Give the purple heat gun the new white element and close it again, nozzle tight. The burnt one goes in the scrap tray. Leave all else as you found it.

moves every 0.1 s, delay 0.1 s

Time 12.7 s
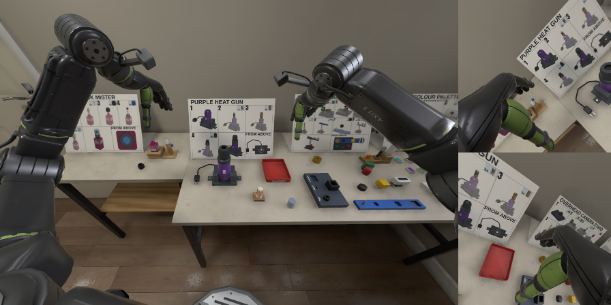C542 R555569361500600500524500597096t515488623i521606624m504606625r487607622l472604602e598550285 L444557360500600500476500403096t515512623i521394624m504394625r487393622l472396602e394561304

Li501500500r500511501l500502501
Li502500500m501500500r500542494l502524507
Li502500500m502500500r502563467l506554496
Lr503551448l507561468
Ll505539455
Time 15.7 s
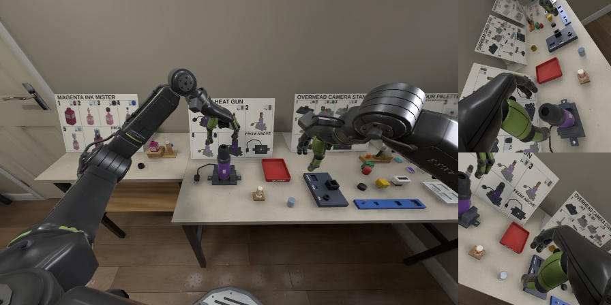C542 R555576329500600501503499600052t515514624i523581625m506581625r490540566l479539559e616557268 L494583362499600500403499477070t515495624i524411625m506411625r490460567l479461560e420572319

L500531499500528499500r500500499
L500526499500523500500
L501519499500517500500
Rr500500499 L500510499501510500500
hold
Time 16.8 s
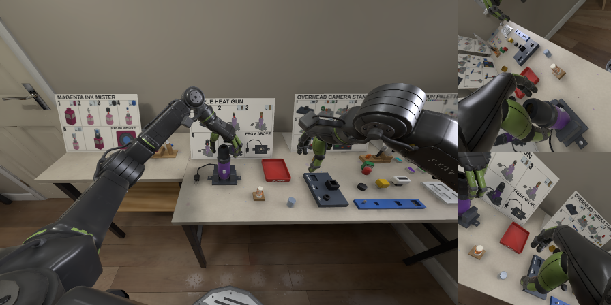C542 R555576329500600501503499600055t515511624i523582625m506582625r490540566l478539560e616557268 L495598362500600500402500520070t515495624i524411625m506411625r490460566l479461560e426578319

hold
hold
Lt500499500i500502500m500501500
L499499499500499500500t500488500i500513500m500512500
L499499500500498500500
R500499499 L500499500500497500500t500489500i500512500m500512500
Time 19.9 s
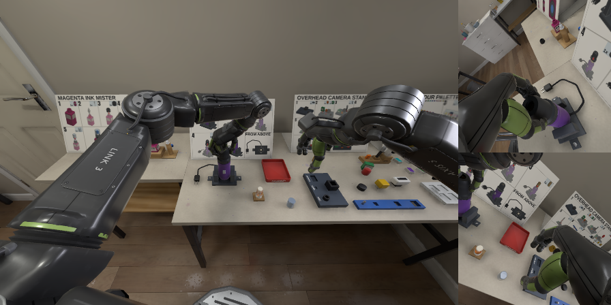C542 R555577329500600501503499600055t515511624i523582625m506582625r490540566l478539560e616557268 L494598363500600501600500509035t517479624i523428626m505429625r490457556l478458551e458540323

Lt501470491m500517494
hold
hold
L502499497499502499500t500485497i499510498m500509498
L502499497499504499500t501500500i500501500m500501500e501494498
L502499497499505500500t500502500i500498500m500498500
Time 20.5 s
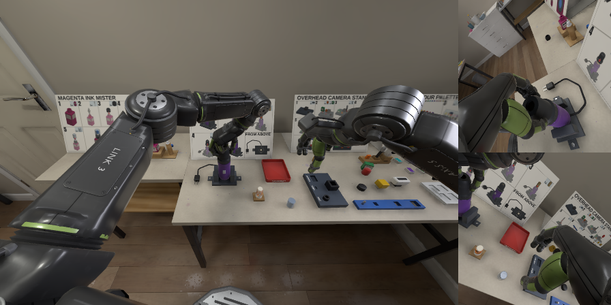C542 R555577329500600501503499600055t515511624i523582625m506582625r490540566l478539560e616558268 L494598363500600501599500513036t517480624i523428626m505428625r490457556l478458551e459539322

L501499497499507500500t500504500i500496500m500496500e500493498
L501499497499514499500t498510500i500491500m500490500r500501502l500501501
L500499498500523499500t498512500i500487499m500486500r500503503l501502505
L499500499500536500500t498508500i500490499m501491500r500502506l500501504
L498499500500546500500i500497500m501497500r500501504l501502504e472484497
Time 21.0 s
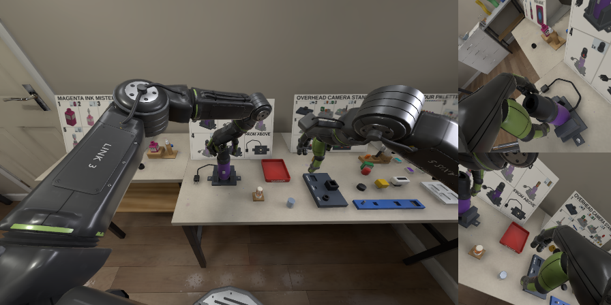C542 R555577329500600501503499600055t515511624i523582625m506582625r490540566l478539560e616558268 L494598362500600500597500476062t516492624i524414625m506414625r490460559l478460554e453533321

L498498499500550500500t499500500l501501504
L498499498500550500500r500500502l501501504
L499499499500550500500i500501500r500500502
L500499499500550500500r500500502
L500498499500550500500r500500502l500500501
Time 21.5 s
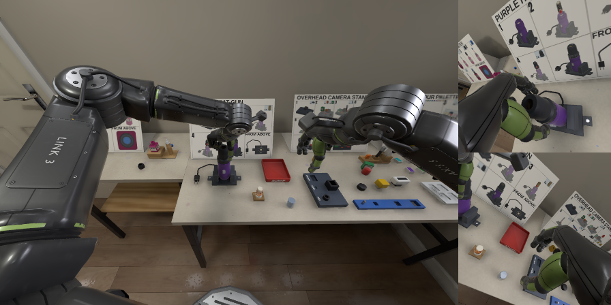C542 R555576329500600501503499600055t515511624i523582625m506582625r490540566l478539560e616557268 L494598362500600500546500411062t515492624i524415626m507415625r490459563l479461559e437529320

L499499499499550500500r500500502e454507490
L498499499499550499500r500500502
L499499499500550499500e463512489
L499499500500545499500
L499499500500540499500
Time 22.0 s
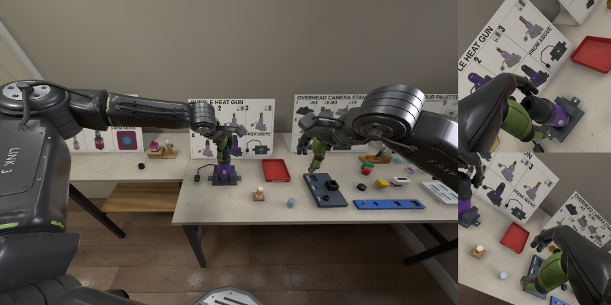C542 R555577329500600501503499600055t515511624i523582625m506582625r490540566l478539560e616558268 L495598362499600500449500414062t515492624i524415626m507415625r490460566l479461559e412534314

L499499500500537499500
L500499500500536500500
L500499500500536500500e498526505
L500499500500538500500e502538508
L499500500500541500500e512543512
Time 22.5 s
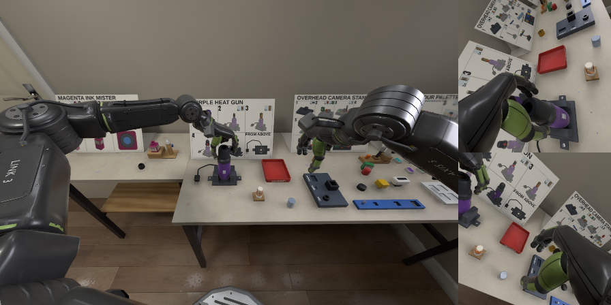C542 R555577329500600501503499600055t515511624i523582625m506582625r490540566l478539560e616558268 L495598362499600500406499466062t515492624i524415626m507415625r490460566l479461559e408547315

L499500499500542500500
L500499498500536499500
L501498499500526499500
L500499499500513500500
hold
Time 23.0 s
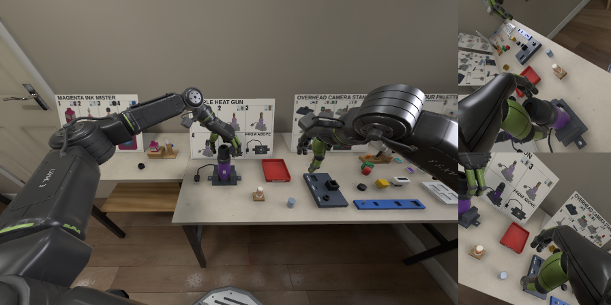C542 R555577329500600501503499600055t515511624i523582625m506582625r490540566l478539560e616557268 L494598362501600500402501520062t515492624i524415626m507415625r490460566l479461559e417556319

hold
hold
L500499499
hold
L500498498
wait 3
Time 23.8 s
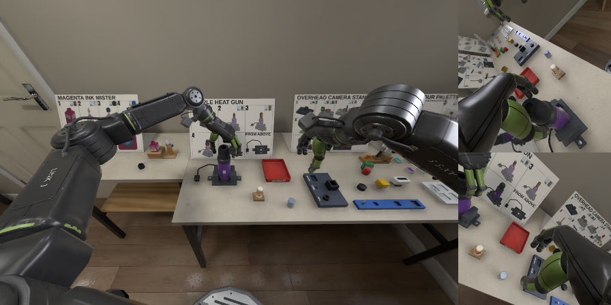C542 R555577329500600501503499600055t515511624i523582625m506582625r490540566l478539560e616557268 L494598362500600500402500520062t515492624i524415626m507415625r490460566l479461559e417555319

L500499499500499500500t500491500i500508500m500508500
L500499500500498500500t500488500i500512500m500512500
L499499500501497500500t500488500i500512500m500512500
L499499499501494500500t500490500i500512500m500512500
L500499499500487500500t500499500i500501500m500500499
L500499499500478500500t501488498i499504499m499505498r500500498l500499498
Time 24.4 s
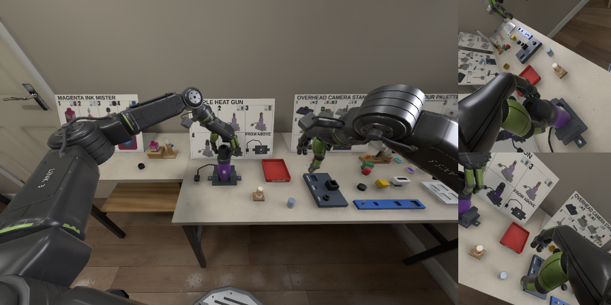C542 R555577329500600501503499600055t515511624i523582625m506582625r490540566l478539560e616557268 L494598362500600500401500515038t515481625i524429626m507427626r490460566l479461559e415555319

L500499499500468500500t503475493i499508497m499510495r500500497l501500497e482488491
L500498499500461500500t503470490i498513496m499514495l501500497
L500498499500459500500t502476493i499511497m500512496r500500497l501499497e487479491
L501498499500459500500t501478494i499513497m500515496r500500497l501500498
L501498499500460500500t502473492i498516496m500517495l500500498e502479498
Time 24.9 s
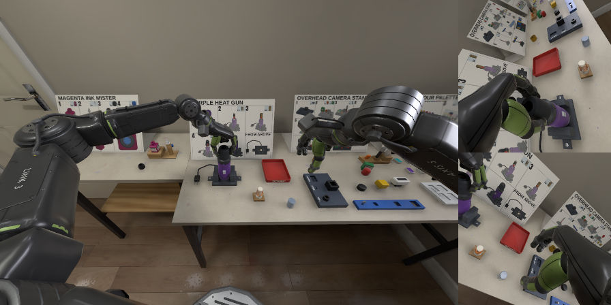C542 R555577329500600500503500600055t515511624i523582625m506582625r490540566l478539560e616558268 L494598362499600500413500450035t516478624i524429625m506427625r490460562l479460556e407546314

L500498498500459500500t503470491i498517496m499518495r500500497l500500498
L500499498500458500500t503469490m499518494l500500498
L499499498500455500500r500499497l500499498e523488509
L499499498500451500500t503470490l500499498
L499499498500449501500
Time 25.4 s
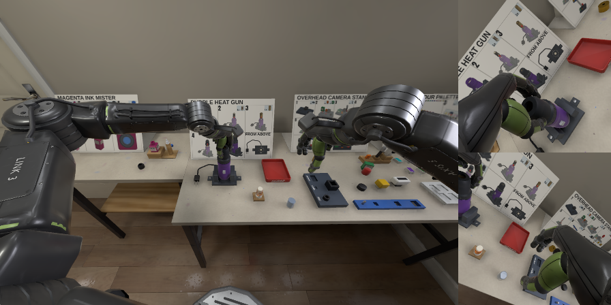C542 R555577329500600500503500600055t515511624i523582625m506582625r490540566l478539560e616557268 L494598362500600500466500406035t515478624i524429625m506427625r491459558l479460553e412540315

L499499498499448501500r499499499l500499499e545493514
L499499497499448500500
L499499497499448501500
L499499497499448501500r500499499e548497506
L499500496498448501500e551485500
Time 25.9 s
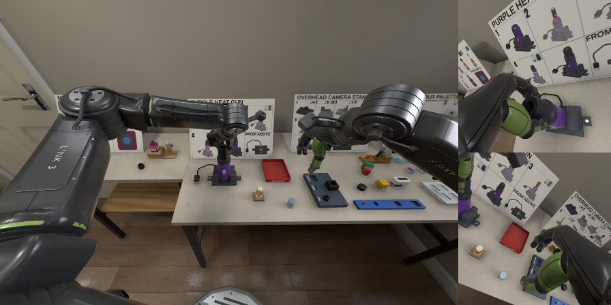C542 R555577329500600501503499600055t515511624i523582625m506582625r490540566l478539560e616557268 L494597363500600501564500423035t517478624i524429625m506427625r490458557l478459551e440537322

L499499496499449500500e549483496
L500499496499448500500e543500498
L500499496499455500500e534513501
L500500495498465500500t500470490e524513500
L500500495498479499500e516507500
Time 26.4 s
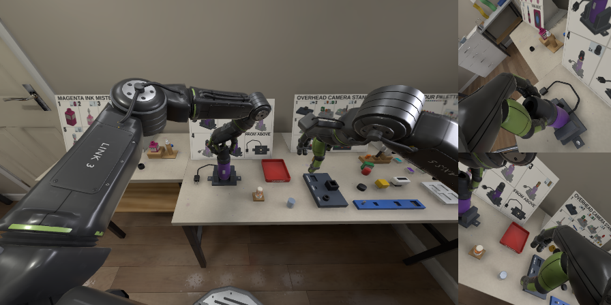C542 R555577329500600501503499600055t515511624i523582625m506582625r490540566l478539560e616557268 L494597363499600502600501495035t517478624i524429625m506427625r490458556l478459551e456535321

L501500495498491499500
hold
hold
L501499495499502500500t499478494i498512497m500512496
L501498495499504500500t499494499i499503499m500504499
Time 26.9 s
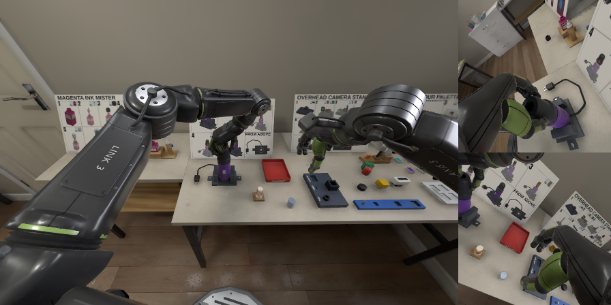C542 R555577329500600501503499600055t515511624i523582625m506582625r490540566l478539560e616557268 L494597363500600501599500514035t517478624i524429625m506428625r490458556l478459551e460536321

L501498496498505499500t500501500i500499500m500499500
L501498496498506499500t499503500i500497500m500496500
L501499496499514499500t499505500i500495500m500495500r500500501
L500501497499523500500t497514500i500486500m500486500r500502503l501502503
L499501498499535500500t498511500i499486499m500491500r500502506l500502505e481487498
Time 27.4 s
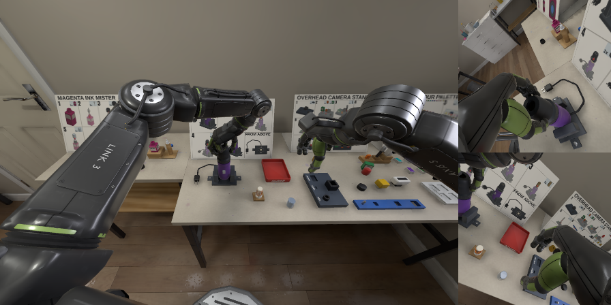C542 R555577329500600501503499600055t515511624i523582625m506582625r490540566l478539560e616557268 L494597362500600501600500496045t518483624i524424626m506423625r490458557l478459551e456534321

L499500499499545500500t498506500i499492500r500501504
L499498499500550500500i499500500
L499498499500550500500r500500502l500500502e462489496
L499499499500550500500i500502500
L499499499500550500500r500500502l501500502e456497493
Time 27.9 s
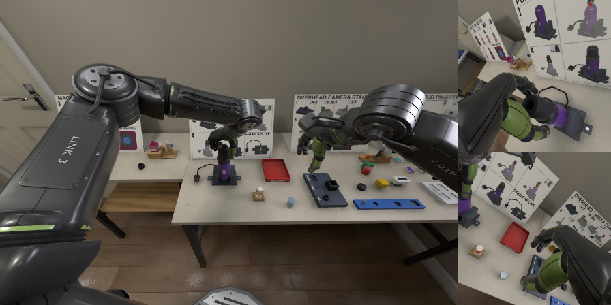C542 R555577329500600501503499600055t515511624i523582625m506582625r490540566l478539560e616558268 L494597362500600500569501428062t515492624i523414626m506415625r490459562l478461556e442528320

L499500499499550499500r500500502l501500502
L499499499499551499500r500500502e455507490
L499499499500550500500r500500502
L499499499500549500500l500500501
L499499500500545499500e470513491
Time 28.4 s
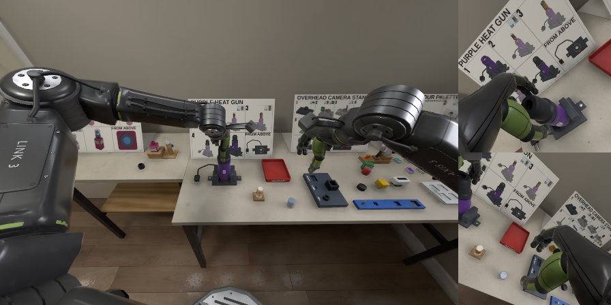C542 R555577329500600501503499600055t515511624i523582625m506582625r490540566l478539560e616557268 L494597362499600500473500404061t515492624i523415625m506415625r490459565l479461559e415531314

L499499500500540499500
L499498500500537499500
L500499500499536499500
L500499500499536499500e497529506
L500499500500538500500e501541509
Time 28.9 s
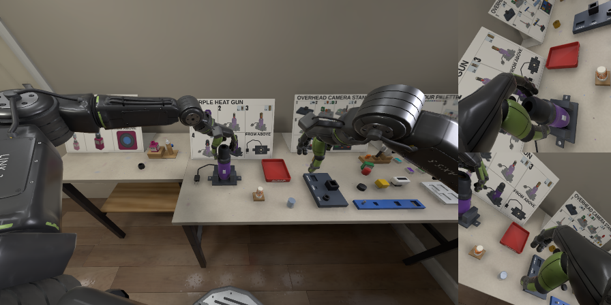C542 R555577329500600501503499600055t515511624i523582625m506582625r490540566l478539560e616557268 L495597362500600500415500447061t515492624i523415625m506415625r490459566l479461560e408540314

L499500500500541500500e511540512
L499500499500541500500
L500499498501536500500
L501498499501526500500
L500499499500513500500
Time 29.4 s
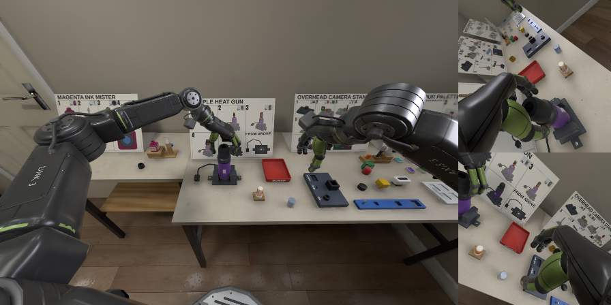C542 R555576329500600501503499600055t515511624i523582625m506582625r490540566l478539560e616557268 L494597362500600500401500513061t515492624i523415625m506415625r490459566l479461560e416553319

L500499499500504500500
hold
hold
L499499500500499500500t500492500i500508500m500508500
L500499500500498500500t500488500i500512500m500512500
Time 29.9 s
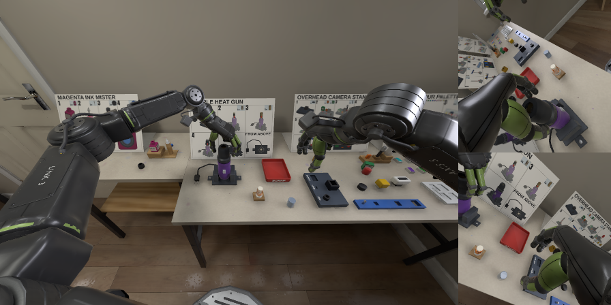C542 R555576329500600501503499600055t515511624i523582625m506582625r490540566l478539560e616557268 L494597362500600500402500521061t515492624i523415625m506415625r490459566l479461560e417553319

L500499499500496500500t500488500i500512500m500512500
L500499499500494500500t500490500i500512500m500512500
L500499499500487500500t500499500i500501500m500500499
L500499499500478500500t501487497i499504498m500504497r500500498l500500498
L499499499500468500500t503474493i499509497m500509496r500500497e481486490
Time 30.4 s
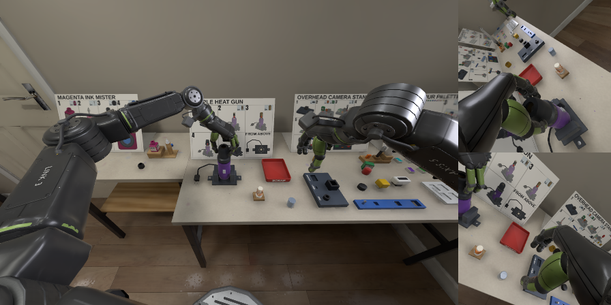C542 R555576329500600501503499600055t515511624i523582625m506582625r490540566l478539560e616557268 L494597362500600500400500509039t515482625i524429626m506428626r490459566l479461560e415553318

L500499499501462500500t504469491i499513497m500513496l501500497
L500498498501461500500t504472491r500500497
L501498498500461500500t504469490i498518496m499517495r500500497l501499497e495479494
L501498498500461500500
L501499498500460500500r500500497l500500498e505495502
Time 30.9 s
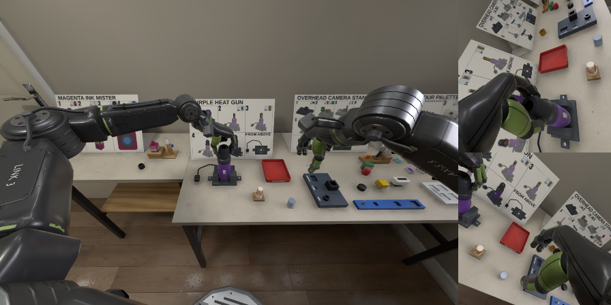C542 R555577329500600500503500600055t515511624i523582625m506582625r490540566l478539560e616558268 L494598362500600500420500440036t514479624i524428625m506428625r490459561l479460555e408542313

L500499498500458500500l500500498
L500499498499455500500t505469490r500499497l500500498
L500499498499452501500
L500499498500450501500i497518495l500499498
L500499498500448501500r499499498
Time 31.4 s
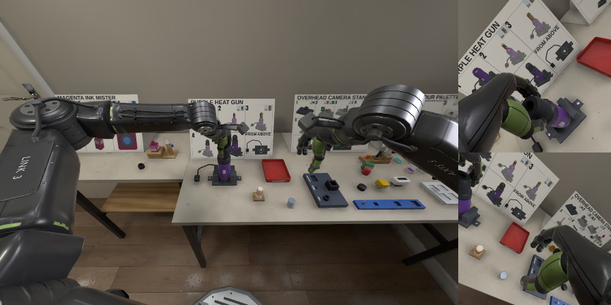C542 R555577329500600501503499600055t515511624i523582625m506582625r490540566l478539560e616557268 L494597362501600500490500401035t515479624i524428626m506428625r490459557l479460553e419540318

L500499498499448501500e548491512
L500499498499448501500
L500500497499448501500e550492506
L500500497499449501500e552482500
L500500497499448501500e552481496
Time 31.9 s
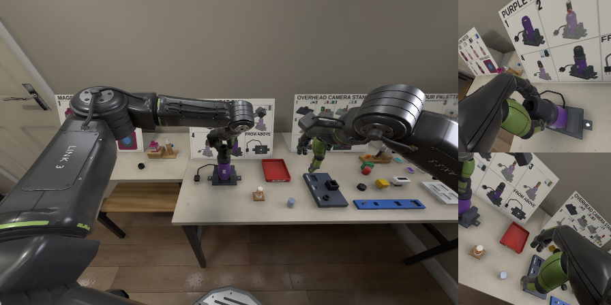C542 R555577329500600501503499600055t515511624i523582625m506582625r490540566l478539560e616557268 L494597363501600501575500434035t516479624i523428625m506429625r490458556l478459551e444534322

L500499497499448500500
L500499497499453500500e535511500
L500500497499464500500
L500500497499476500500
hold
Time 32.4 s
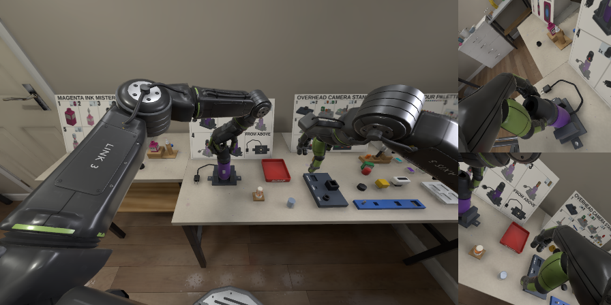C542 R555577329500600501503499600055t515511624i523582625m506582625r490540566l478539560e616557268 L494597363499600501600500509035t516479624i523428625m506429625r490458556l478459551e459536321

hold
hold
L501499498t500482496i499510498m500508498
L501498498499503499500t500498500i500501500m500501500
L500498498500505499500t500502500i500498500m500498500
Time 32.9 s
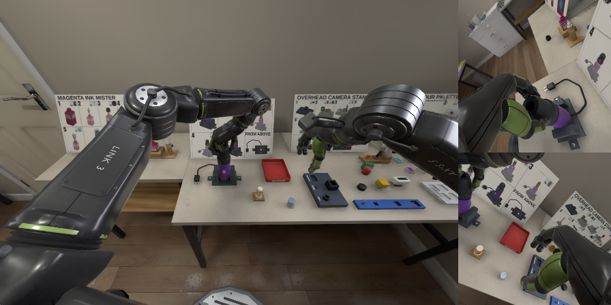C542 R555576329500600501503499600055t515511624i523582625m506582625r490540566l478539560e616557268 L494597363499600500599501514036t517479624i524428626m505429625r490458556l478459551e460537321

L500498498500507500500t500504500i500497500m500496500
L500499498500514500500t499509500i500492500m500491500r500501502l500500502
L500500499500523500500t498512500i500487500m500486500r500501504l500501503
L499500499499536500500t498508500i500490500m501491500r501503504e480486498
L499499499499546500500i500496500r500501506l501501505
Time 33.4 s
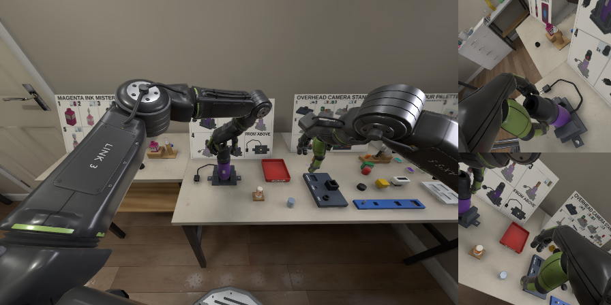C542 R555577329500600501503499600055t515511624i523582625m506582625r490540566l478539560e616557268 L494597362500600500599500485059t516490625i524416626m506416625r490459559l478460553e454532321

L498499499500550500500
L499499499500550499500i500502500l501501504e461490496
L499499499500550499500r500500502l500500502
L499499499500550500500r500500502l500500502e457497493
L499499499500550500500
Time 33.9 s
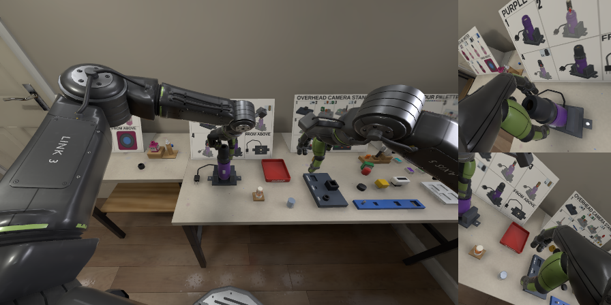C542 R555577329500600501503499600055t515511624i523582625m506582625r490540566l478539560e616558268 L494597362500600500546500411062t515492624i524415626m506415625r490460565l479461559e433528319

L499499499500550500500e455506490
L499499499500550499500
L499499499500549499500
L499499500500545499500e472512491
L499498501500540499500
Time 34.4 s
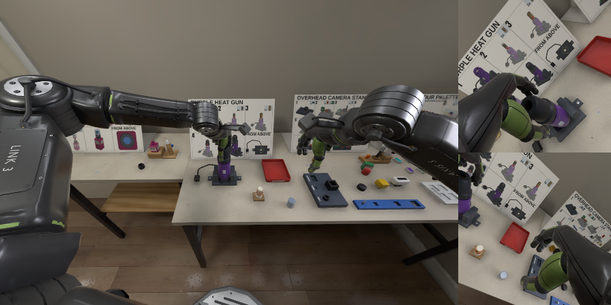C542 R555577329500600501503499600055t515511624i523582625m506582625r490540566l478539560e616558268 L495597362499600500456500410062t515492624i524415626m506415625r490460566l479461560e412533313

L499498501500537500500
L499499500500536500500
L500499500500536500500e496528505
L500499500500538500500e503540510
L499500499499541500500e512542513
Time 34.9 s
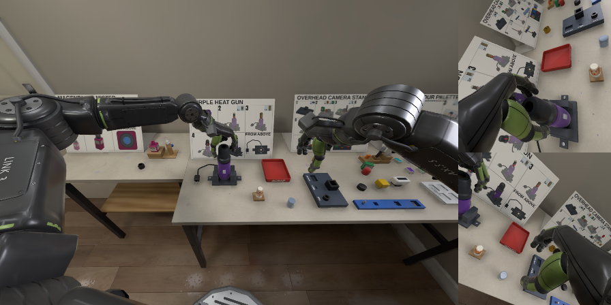C542 R555577329500600501503499600055t515511624i523582625m506582625r490540566l478539560e616557268 L494597362499600501412500452062t515492624i524415626m506415625r490460566l479461560e408541314

L499501499499542500500
L500500499500536499500
L501499498501526499500
L500499498501513500500
hold
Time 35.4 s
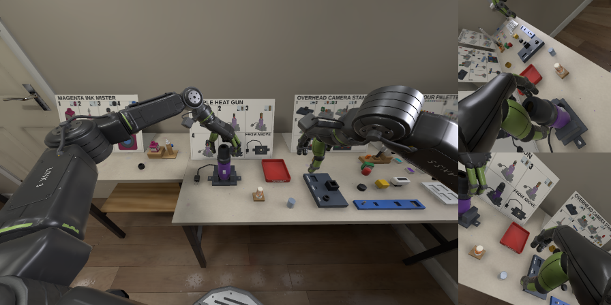C542 R555577329500600501503499600055t515511624i523582625m506582625r490540566l478539560e616558268 L494598362500600500402500519062t515492624i524415626m506415625r490460566l479461560e417555319

hold
L500498500500500500500
hold
L500499499
Lt500492500i500507500m500508500
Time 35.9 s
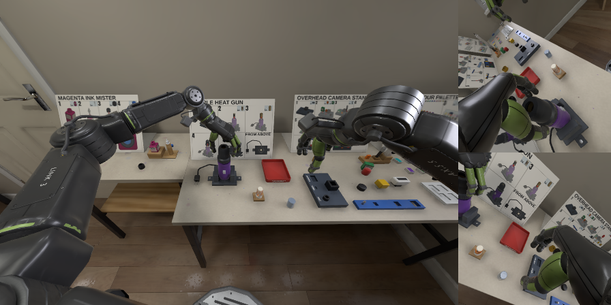C542 R555577329500600501503499600055t515511624i523582625m506582625r490540566l478539560e616558268 L494597362500600500402500520062t515492624i524415626m506415625r490460566l479461560e417554319

L500499499500499501500t500488500i500511500m500512500
L500499499500497501500t500488500i500511500m500512500
L500499499500496500500t500490500i500513500m500512500
L500499499500493499500t500503500i500507500m500505500
L500499499500485500500t500500499i500503499m500502499
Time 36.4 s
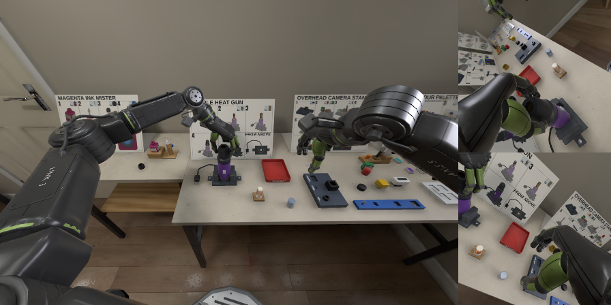C542 R555577329500600501503499600055t515511624i523582625m506582625r490540566l478539560e616558268 L494597362500600500401500515038t515482625i524429626m507428626r490460566l479461560e416554319

L499499499500476500500t502485497i499506498m499506497r500500499l500500499e485491493
L498499500501467500500t502473493i498513496m499512495r500500497l501500497
L499498500501461500500t503467491i498517495m499516494e484480490
L499498499500460500500t502470491m500517494r500500497
L499498499500461500500t502469491i497518495m500518494r500500497l501500498
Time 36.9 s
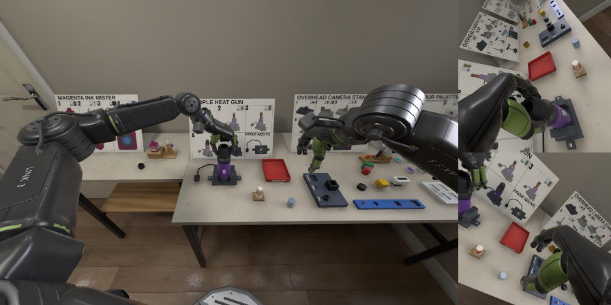C542 R555576329500600501503499600055t515511624i523582625m506582625r490540566l478539560e616557268 L494597363499600500405499468035t515480624i524431625m506429625r490460563l479461557e409548315

L499498499500460500500l501500498e503480498
L499498499501460500500r500500497l500500498e510478501
L499498499501460500500t504469491r500499497l500500498
L498498499500458501500
L498499498500453501500r500499498l500499498e532487511
